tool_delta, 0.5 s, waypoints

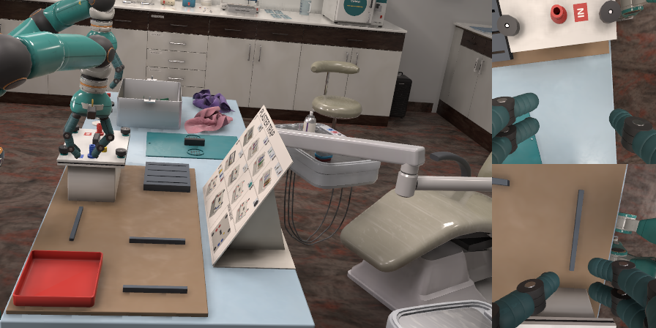R -319 521 1308, -9 100 -2, -96 -10 -28, 24, tips 0 -21 145, 12 20 146, -12 20 146. L -378 461 1712, 0 100 0, -100 0 6, 59, tips 0 39 146, 12 -37 146, -12 -37 146. Base. Camera 720, 4 37 93, 99 -10 0

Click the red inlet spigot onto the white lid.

done
